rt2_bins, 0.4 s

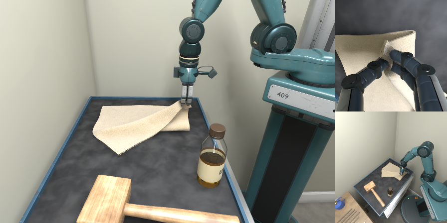R 299 -295 983, 0 1 -100, 74 67 0, 1, tips 0 -11 123, 10 5 124, -10 4 124. Camera 838 87 1316, -66 -56 -50, -66 75 4

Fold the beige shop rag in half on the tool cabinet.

0 114 114 113 128 128 128 255 128 128 128 128 128 128 128 128 128
